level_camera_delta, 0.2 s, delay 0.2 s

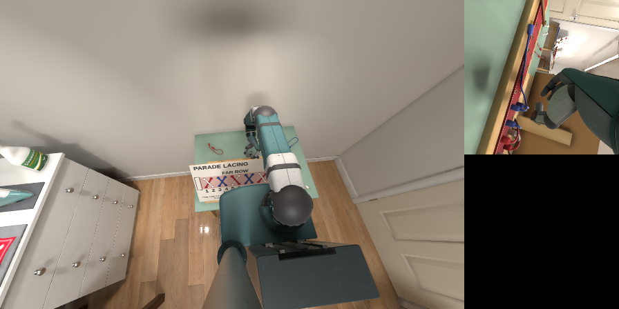R 105 885 422, -49 54 -69, 78 -8 -62, 9, tips 17 30 107, 18 64 108, 7 43 74. Base. Head -6 63. Camera 965, 0 89 45, 100 0 0

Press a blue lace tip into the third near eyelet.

R565508521524545441501t501499500i500500500m500500500 B500500500
